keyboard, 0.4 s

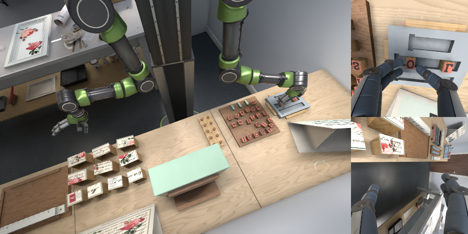R -624 716 306, -67 65 -36, -57 -76 -31, 126, tips 0 -75 146, 12 74 147, -12 74 147. L 598 886 529, -5 100 0, 94 5 33, 26, tips 0 22 145, 12 -21 147, -12 -21 147. Base. Camera 1799, -9 89 45, 100 10 0

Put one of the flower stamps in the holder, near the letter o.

L> a46 r2 s33 q1
